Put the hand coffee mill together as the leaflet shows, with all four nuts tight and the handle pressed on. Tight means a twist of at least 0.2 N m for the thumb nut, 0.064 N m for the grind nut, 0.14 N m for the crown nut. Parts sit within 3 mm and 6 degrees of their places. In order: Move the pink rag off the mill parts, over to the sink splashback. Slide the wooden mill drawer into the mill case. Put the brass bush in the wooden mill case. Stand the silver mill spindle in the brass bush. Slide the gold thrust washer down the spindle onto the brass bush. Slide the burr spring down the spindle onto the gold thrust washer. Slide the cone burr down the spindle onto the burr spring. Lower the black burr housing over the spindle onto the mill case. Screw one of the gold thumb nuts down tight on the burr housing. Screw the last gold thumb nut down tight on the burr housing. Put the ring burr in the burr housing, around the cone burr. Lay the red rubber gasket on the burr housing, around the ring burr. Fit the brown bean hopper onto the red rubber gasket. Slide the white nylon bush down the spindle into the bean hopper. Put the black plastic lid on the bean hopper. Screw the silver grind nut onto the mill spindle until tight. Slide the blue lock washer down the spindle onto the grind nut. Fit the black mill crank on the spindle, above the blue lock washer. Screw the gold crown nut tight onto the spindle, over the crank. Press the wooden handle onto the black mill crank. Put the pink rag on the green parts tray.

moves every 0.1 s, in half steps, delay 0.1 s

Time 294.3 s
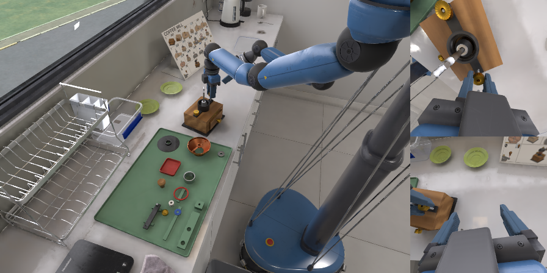C545 R528687543436575513520500598094e627652485 L508693508499600500463499593025e550622441

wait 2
L500500498
hold
L500502498
L500502498
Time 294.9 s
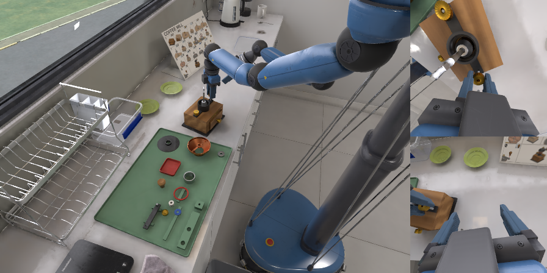C545 R528687543436575513520500598094e627652485 L508693508499600500463499593025e550622441

L500504498
L500504500
L500504500
L500506500
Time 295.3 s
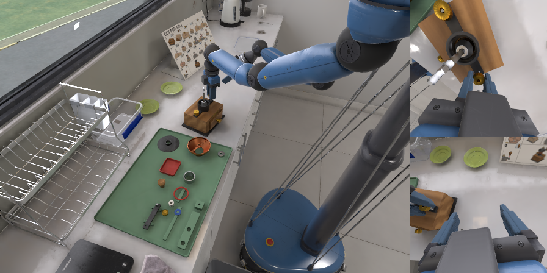C545 R528687543436575513520500598094e627652485 L508694508500600500463499593025e550622441

hold
L500502498
hold
hold
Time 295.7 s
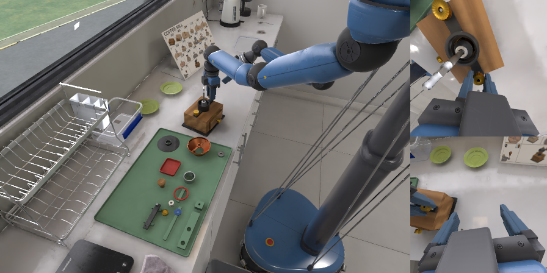C545 R528687543436575513520500598094e627652485 L508695508499600500463499593025e550622441

L500498500
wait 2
L500500500
L500502500
L502504498
L502506498
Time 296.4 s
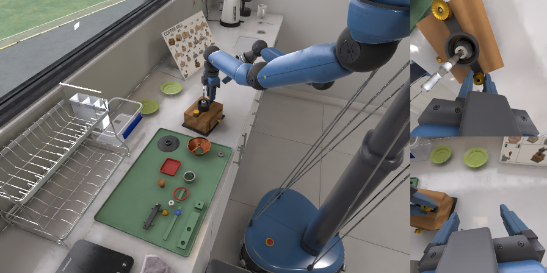C545 R528687543436575513520500598094e627652485 L508696508499600500463499593025e549622441

L500506500
L500506500
L500504500
L502504498
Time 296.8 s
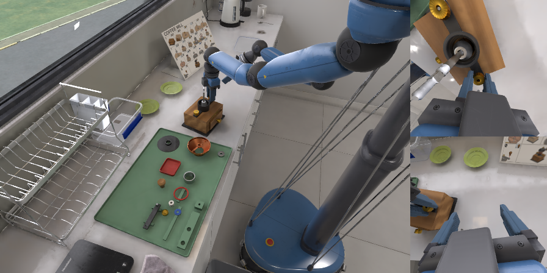C545 R528687543436575513520500598094e627652485 L508697508499600500463499593025e549621441

hold
hold
hold
L500500498500504500500
L500500498500522500500
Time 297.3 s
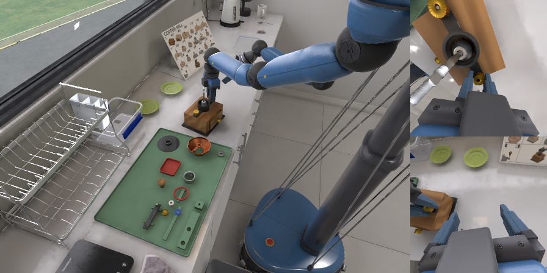C545 R528687543436575513520500598094e627652485 L508698508499600501463499593025e549621441

L500500498500544500500
L500500498500570500500
L500500498500592500500
L500500498500602500500
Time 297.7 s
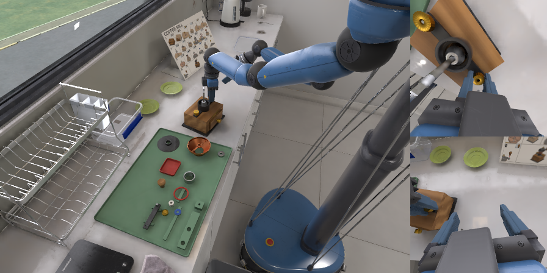C545 R528687543436575513520500598094e627652485 L508698508500600501504499600025e549621441

L500500498500604502500
L500500500500602502500
L500500500498602502500
L500500500498604502500
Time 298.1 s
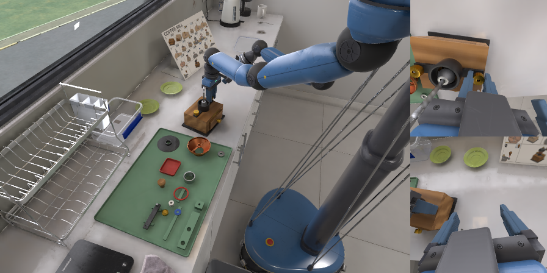C545 R528687543436575513520500598094e627652485 L508698508500600501573500569025e549621441

L500500500500604500500
L500500500500602500500
L500500500500602502500
L502500500500604500500
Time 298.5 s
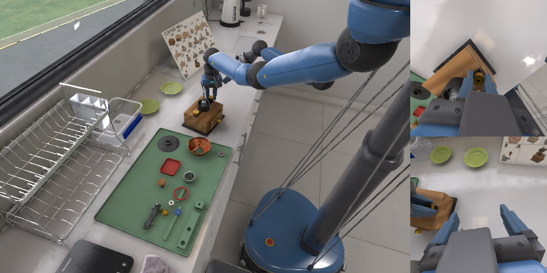C545 R528687543436575513520500598094e627652485 L508698508500600501600500507025e549621441

L502500500500604500500
L502500500500604502500
L502498500500602502500
L504498500500602500500
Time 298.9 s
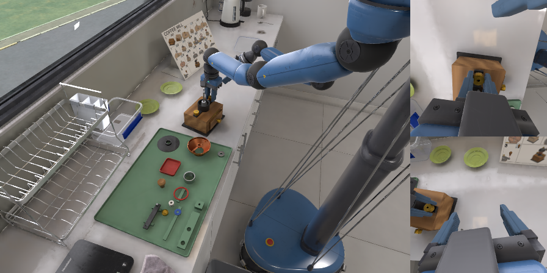C545 R528687543436575513520500598094e627652485 L508698508500600500575500434025e549621441

L504500500500602500500
L504500500500604500500
L504500500500604500500
L504500500500602500500
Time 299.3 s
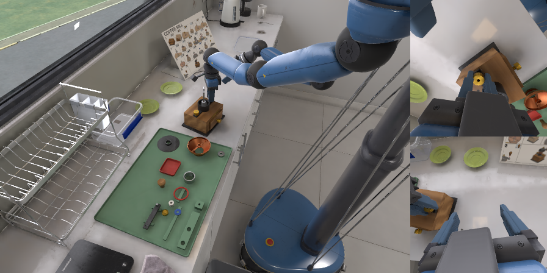C545 R527687543436575513520500598094e627652485 L508698508500600500507500400025e549620442

L504500500500600500500
L504500498500582500500
L504498498500558500500
L504498498500532500500
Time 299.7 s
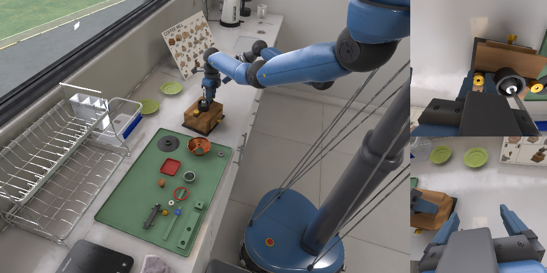C545 R528687543436575513520500598094e627652485 L508698508500600500440500420025e549620442

hold
R502498498
hold
L504500498500498500514
L504500498500498500511
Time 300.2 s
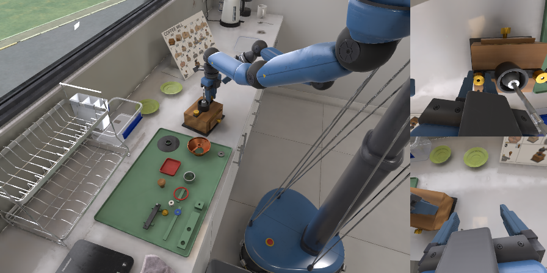C545 R528687543436575513520500598094e627652485 L508698508500600500430500429025e549621442

hold
hold
hold
hold
L500498500500496500500
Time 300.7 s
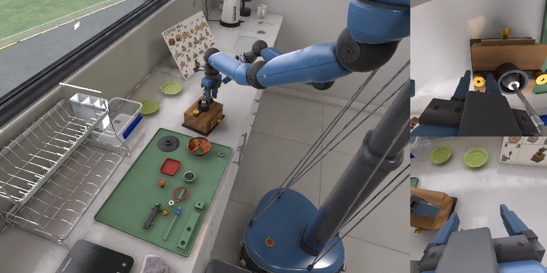C545 R528687543436575513520500598094e627652485 L509698508500600500430500429036e549621442

L498498500500478500500
L498498500500456500500
L500500500500430500500
L500500500500410500500
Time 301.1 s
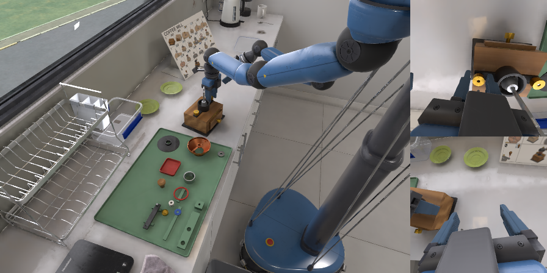C545 R528687543436575513520500598094e627652485 L509698508500600500443500418036e549621442

L500498500500400500500
L500498500500398500500
L500500498500398500500
L500500498500398500500
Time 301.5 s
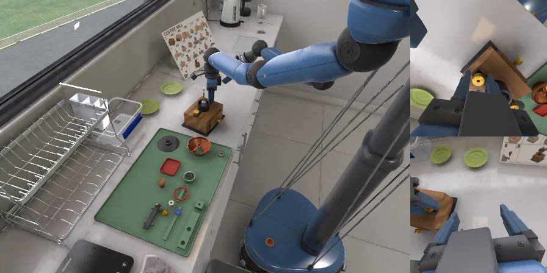C545 R528687543436575513520500598094e627652485 L508698508500600500512500401036e549621442

L500500500500398500500
L500500500500398500500
L500498500500398500500
L500498500500398500500
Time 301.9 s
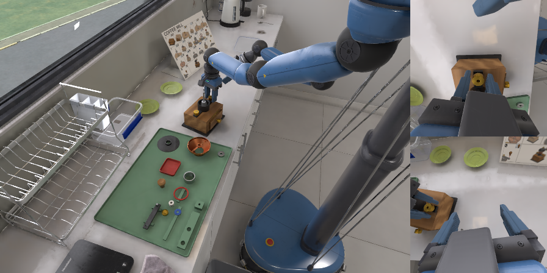C545 R528687543436575513520500598094e627652485 L508698508500600500584500445036e549621442

L500500500500398500500
L502500500500398500500
L502500500502398500500
L500500500502398500500
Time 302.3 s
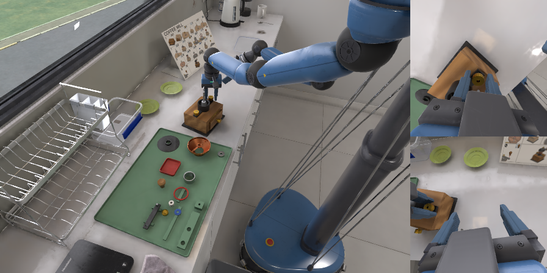C545 R528687543436575513520500598094e627652485 L508698508500600500598500519036e549621442

L500500498500398498500
L500498500500398498500
L500500500500400500500
L500500500500398500500
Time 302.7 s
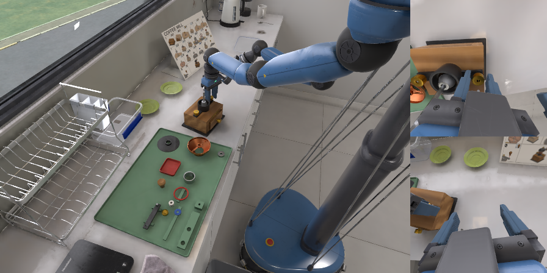C545 R528687543436575513520500598094e627652485 L508698508500600500557500582036e549620442

L502498500500398500500
L500498500500398500500
L500500500500398500500
L500500500502398500500
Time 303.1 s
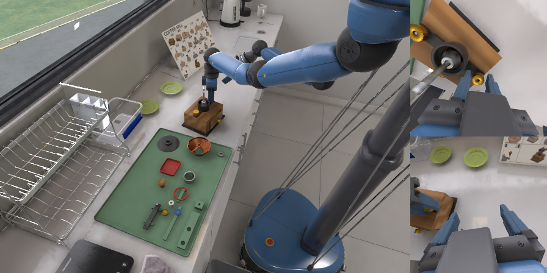C545 R528687543436575513520500598094e627652485 L508698508500600500493500600036e549620442

L500498500502400500500
L500500498500398500500
L500500498500398500500
L502500498500398500500
